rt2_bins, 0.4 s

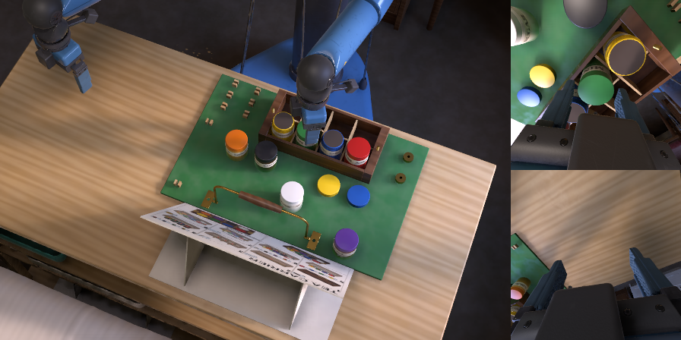R 602 -302 233, 0 0 -100, -20 -98 0, 94. L 406 197 113, 0 0 -100, -81 -58 0, 61. Base. Camera 1191 489 1614, -38 -21 -90, -48 88 0

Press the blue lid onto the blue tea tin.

0 128 128 128 128 128 128 0 143 168 138 128 128 159 80 128 128 128
